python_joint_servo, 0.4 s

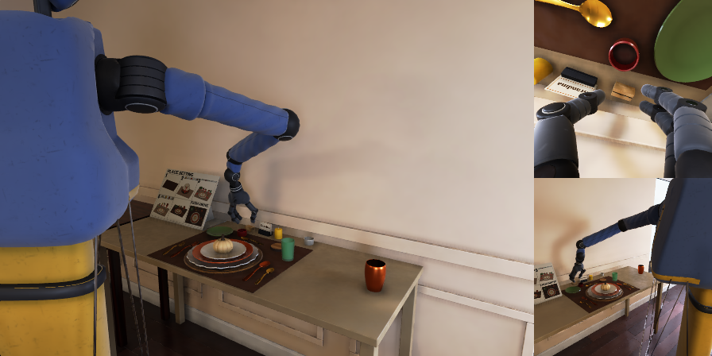R joints 71 51 -97 84 -59 -30 55, 852 -490 73, 29 -22 -93, 44 89 -7, 58, tips 0 -41 176, 15 40 178, -15 40 178. Torso joints 868. Base. Camera -981 -546 676, 98 -3 -21, -3 -100 0
arm.servo_j([1.238, 0.890, -1.685, 1.468, -1.025, -0.517, 0.952])
arm.gripper.move(0.058)
arm.move_thumb(0.000, -0.041, 0.176)
arm.move_index(0.015, 0.040, 0.178)
arm.move_middle(-0.015, 0.040, 0.178)
torso.move(0.868)
base.move(0.000, 0.000, 0.000)

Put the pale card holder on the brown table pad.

arm.servo_j([1.194, 0.885, -1.629, 1.475, -1.023, -0.632, 1.231])
arm.move_index(0.015, 0.039, 0.178)
